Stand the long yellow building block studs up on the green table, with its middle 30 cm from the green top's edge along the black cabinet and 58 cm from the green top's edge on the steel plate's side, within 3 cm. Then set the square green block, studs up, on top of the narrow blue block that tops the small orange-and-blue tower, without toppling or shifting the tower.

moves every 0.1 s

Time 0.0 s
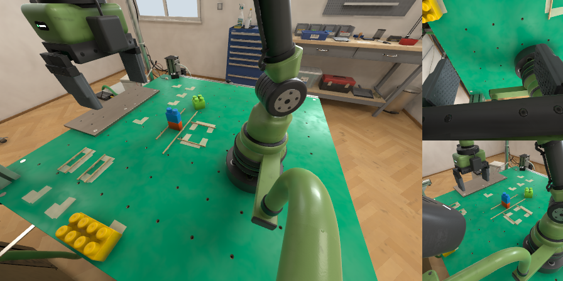C545 R459529308500600500536500593094

hold
R497505495
R493513488
R486524479
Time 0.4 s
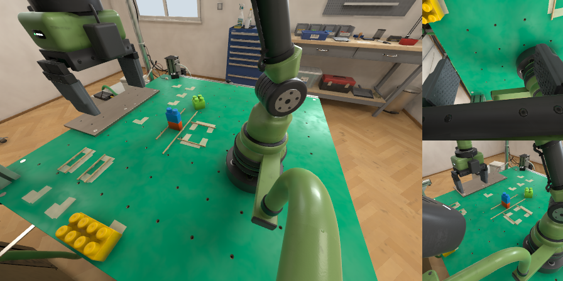C545 R457531306500600500536500593094

R481533472501499500500
R477540467
R476543465501499501500
R476543463501500501500
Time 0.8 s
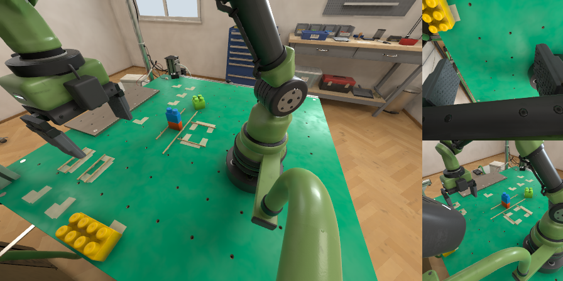C545 R449545295500600502535498594094

R475543462502500502500
R475543461502500503500
R475544462501500504500
R476544463500500505500
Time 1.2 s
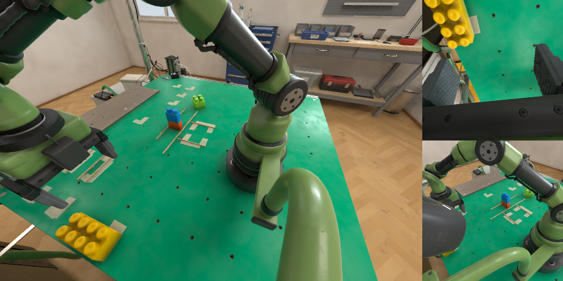C545 R441560282497600504536497593094

R475545464500500505500
R477545466500500505500
R479545469499500505500
R483541475499500505500
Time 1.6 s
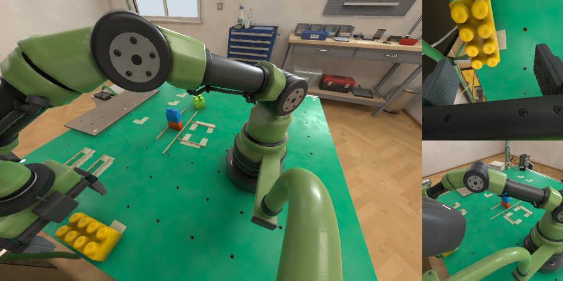C545 R433576270492600504536499593094

R488535483
R492524491
R496513496
hold
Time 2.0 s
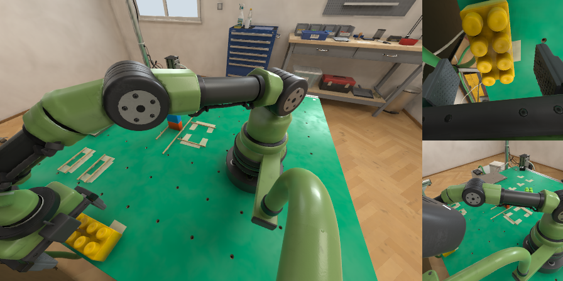C545 R431584267490599504536500593094

hold
hold
R500502500
R500513500
R500527500
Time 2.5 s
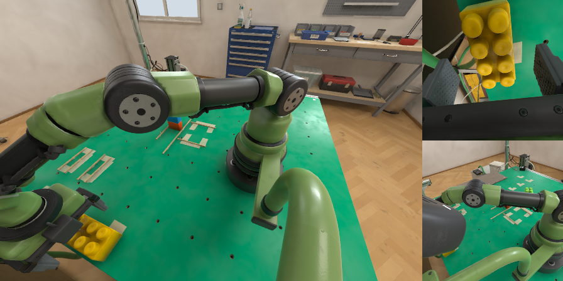C545 R431586267490599504536500593094

R500535500500499499500
R500535500
R500527500
R500518500500500500460
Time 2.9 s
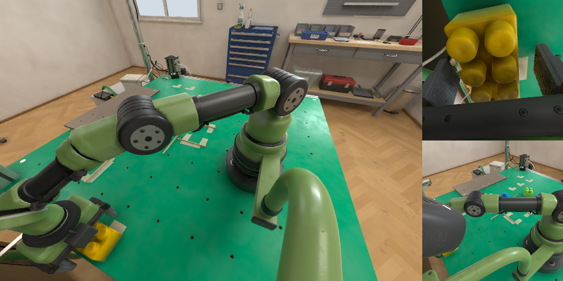C545 R431597267491600504535500594094

R499509500500500500460
R499504500500500500460
R500501500500500500460
R500501500500500500490
R500501500500500500490
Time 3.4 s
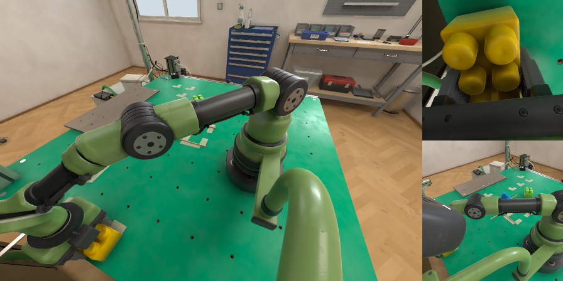C545 R430599267491600504535500594055

R500501500500500500490
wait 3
R502489502
R505479506
R511471513499498500500
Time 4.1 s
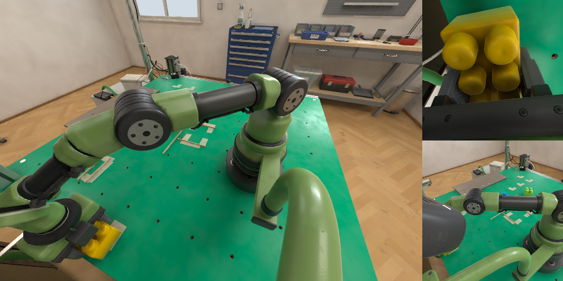C545 R431594268491600504535500594055

R520473522498497498500
R530478532497495497500
R538483541497494496500
R543488546497493497500
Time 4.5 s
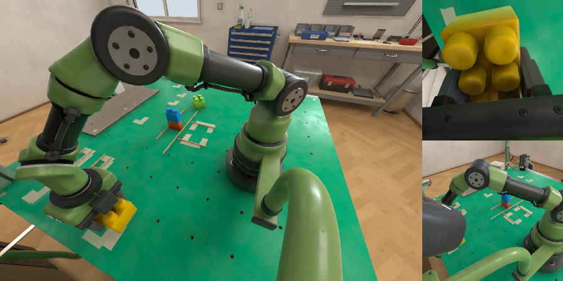C545 R442587279493600499529503596055

R546492548497493499500
R547496548497493501500
R547498549499493502500
R546499550502492502500
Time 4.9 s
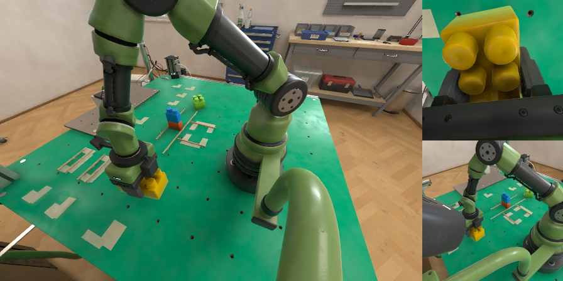C545 R458585296492600495521506598055

R546500551504491502500
R545500550505491501500
R543500547504493501500
R537500540504496500500
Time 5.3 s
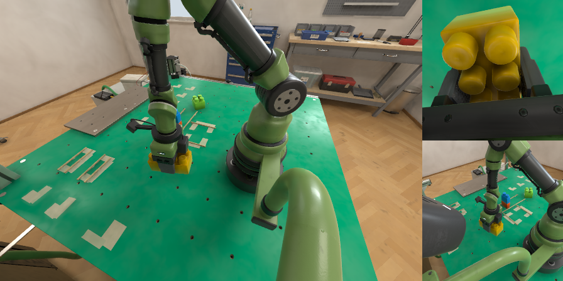C545 R473585312490599500511502599055

R530500531
R518500520502499500500
hold
R502501503
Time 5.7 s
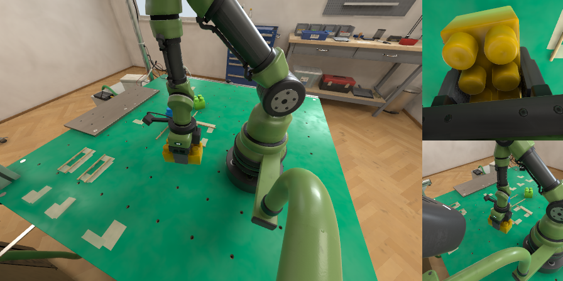C545 R479585319490599501510500600055

hold
hold
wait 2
R499513500
R499525500
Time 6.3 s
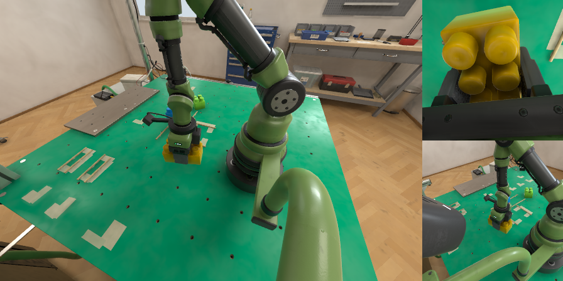C545 R479586319490599501510500600055

R500533500
R500532500
R500524500
R500516500
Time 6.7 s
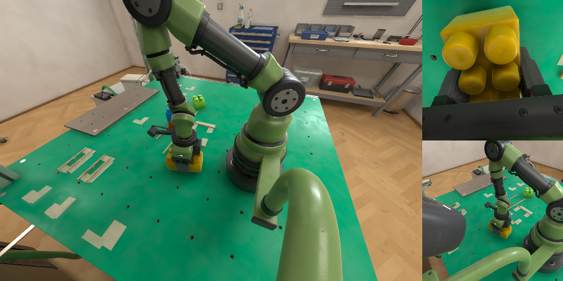C545 R479597319490599501510500600055

hold
R500503500
hold
R500501500500500500500
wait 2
R500501500500500500539
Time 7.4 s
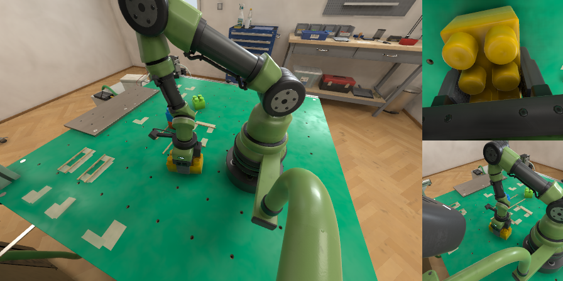C545 R479599319490599501510500600055

hold
hold
hold
hold
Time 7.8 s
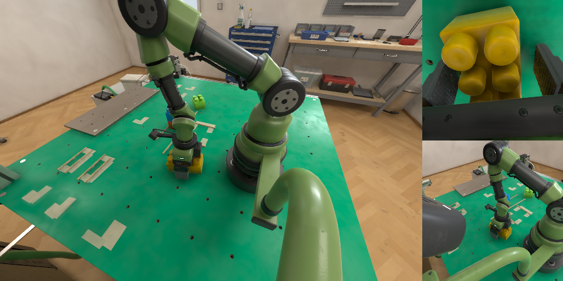C545 R479599319490599501510500600094

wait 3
R500487500
R500474501
R500461505
R500456511500499500500
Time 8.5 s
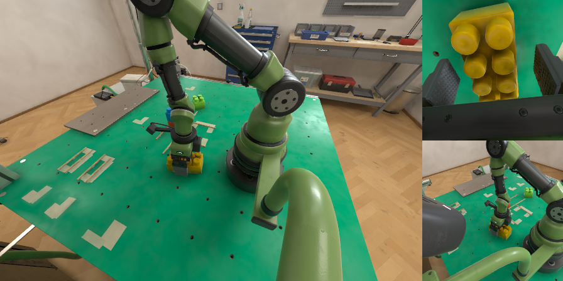C545 R479592319490599501510500600094

R501457520501498500500
R502462529501496499500
R502470539501495499500
R502476548501494498500
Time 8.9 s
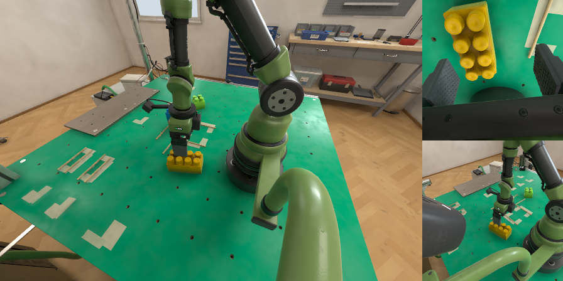C545 R479578328490600502506499600094

R504484557500493498500
R505490561500492498500
R505496563500490498500
R505500564500489497500
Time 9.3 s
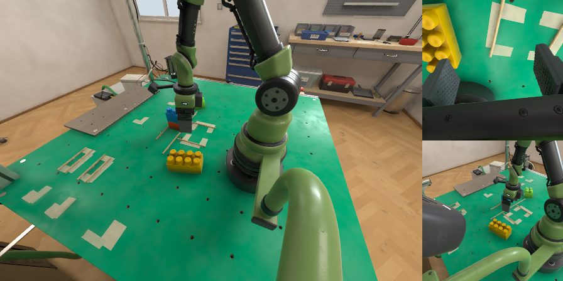C545 R480573348492600500497500600094

R504504565500488497500
R504505565500487496500
R504506564500487497500
R504505564499487497500
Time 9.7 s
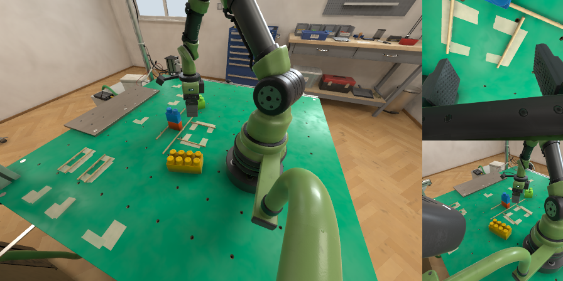C545 R482574370496600498482501598094

R504506564499488497500
R504506564500488497500
R503507564501489498500
R503508564502490499500
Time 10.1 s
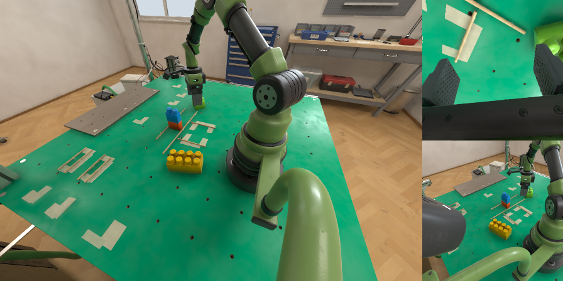C545 R483576392500600496468503595094

R503511561503493500500
R503514556504495500500
R502517544503497500500
R501518531502498500500
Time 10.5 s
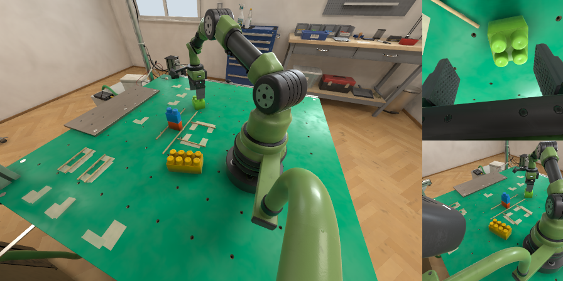C545 R484581411500600499462501592094

R501513517
R500507508
hold
hold
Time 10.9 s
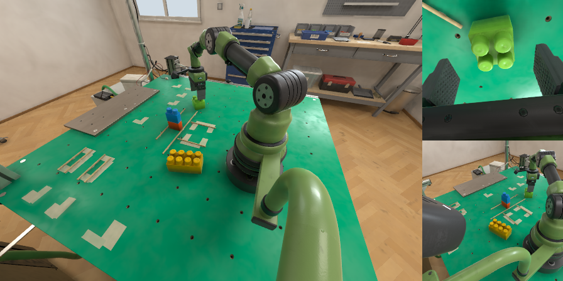C545 R484584415500600500461500592094

hold
R500514501
R501527501
R501536501501500500500
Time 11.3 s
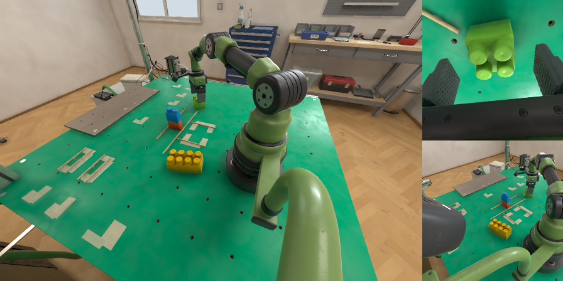C545 R484589416500600500461500592094

R500535500
R500526500
R500518500500500500460
R500509501500500500460
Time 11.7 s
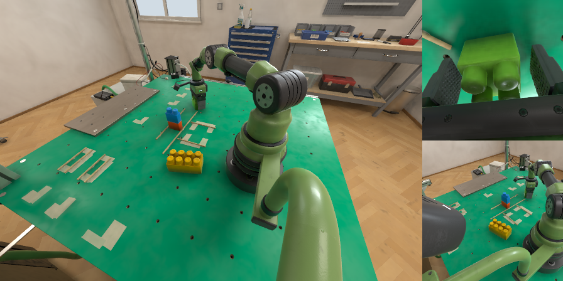C545 R484598416500600500461500592075

R500505501500500500460
R500502500500500500460
R500501500500500500490
R500501500500500500490
R500501500500500500490
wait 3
R500488499
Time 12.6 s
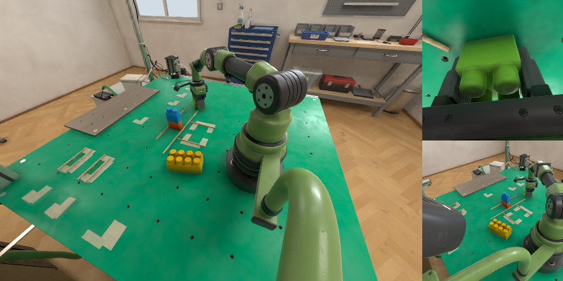C545 R484599416500600500461500592055

R500475498500499500500
R498463494500496500500
R495460489500492500500
R491462482499487500500
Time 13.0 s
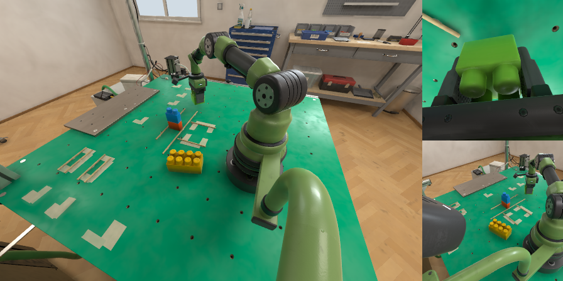C545 R483588414500600501457499590055

R488466476499484500500
R486471470499481499500
R484476467499479499500
R483481465499478500500
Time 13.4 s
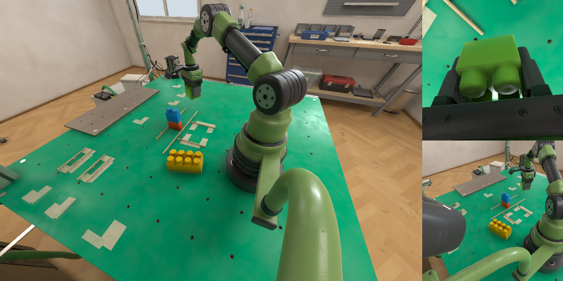C545 R479578405501600500439500579055

R482485464499478500500
R482487462499478500500
R481489462499478500500
R481491462500478500500
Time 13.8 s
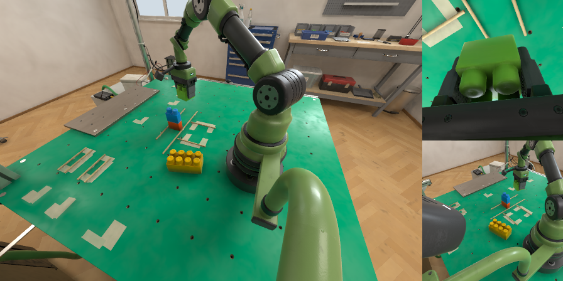C545 R472573392501600500420501560055

R481492461500479501500
R480493459500482501500
R479494458499485501500
R481499464499490501500
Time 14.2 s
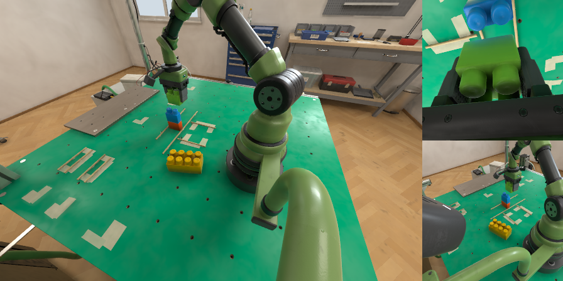C545 R465570378500600500408500540055

R486504473
R492505484
hold
R499501498500500500500
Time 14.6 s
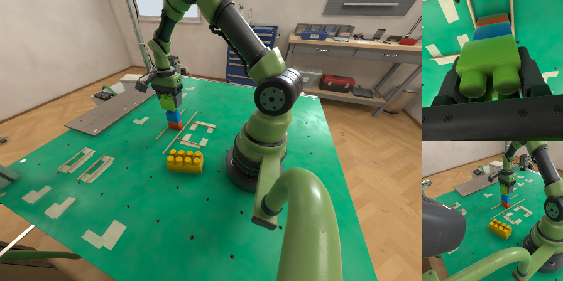C545 R462571371499600500407499536055

hold
hold
R500504501
R499508501501500499500
R499511501
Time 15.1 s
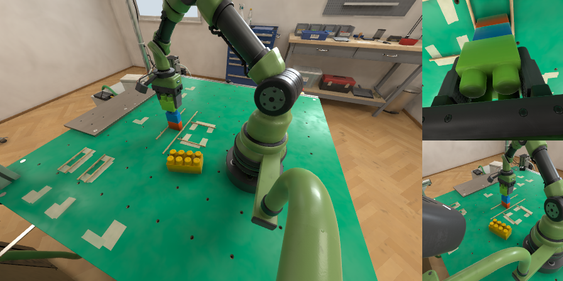C545 R461572371499600500407500536055

R499512501
R500511501
R500511500
R500511500
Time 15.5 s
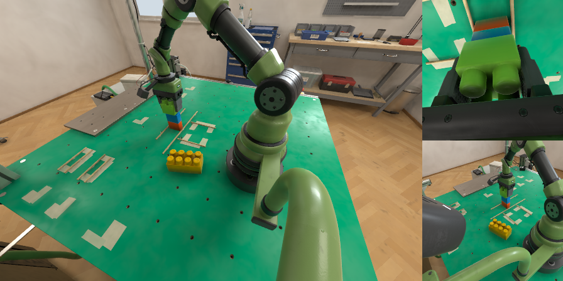C545 R461576371500600500407500536055

R500510500
R500507500
hold
hold
R500504500500500500539
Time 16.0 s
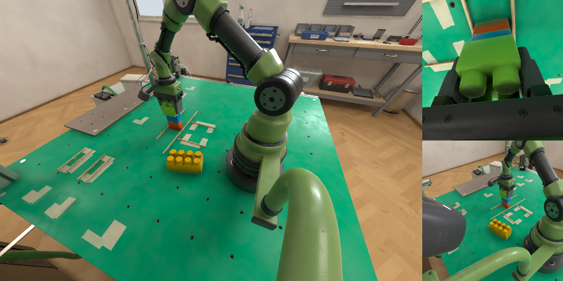C545 R461578371500600500407500536055

hold
R500504500
hold
R500497500
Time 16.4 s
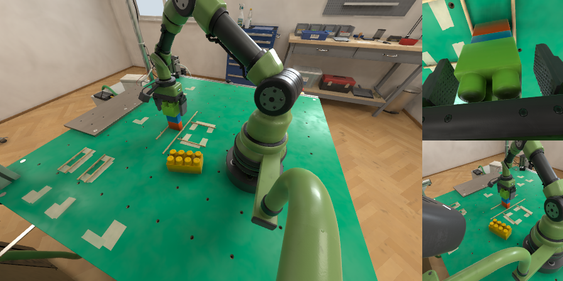C545 R461579371500600500407500536094

R500485500
R500471500
R500458500
R500452500
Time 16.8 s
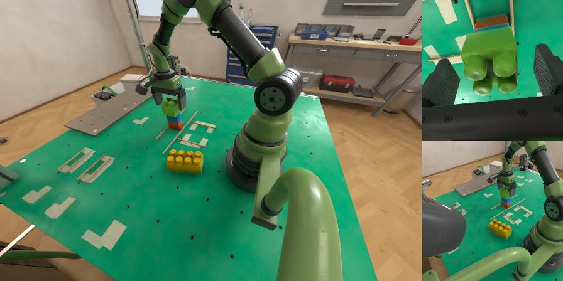C545 R461571371500600500407500536094

R500455500
R500463501
R500477501
hold
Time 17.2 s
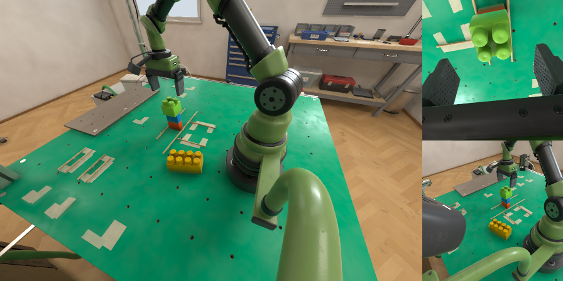C545 R461557371500600501407500536094

hold
hold
hold
hold
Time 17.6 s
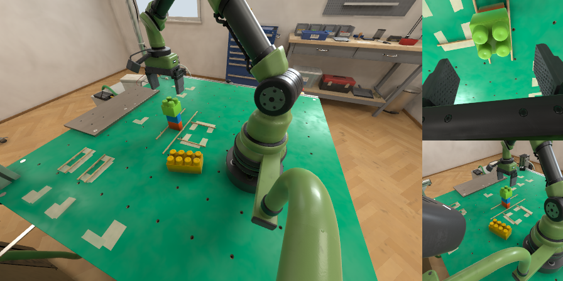C545 R461557371500600500407500536094

hold
hold
hold
hold
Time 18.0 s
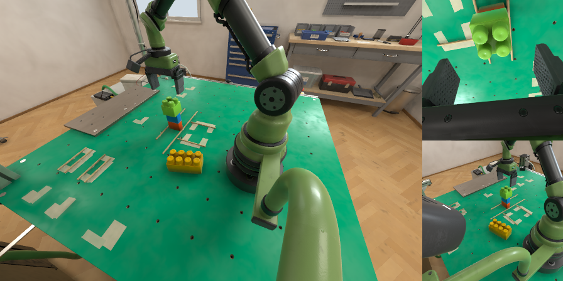C545 R461557371500600500407500536094

done
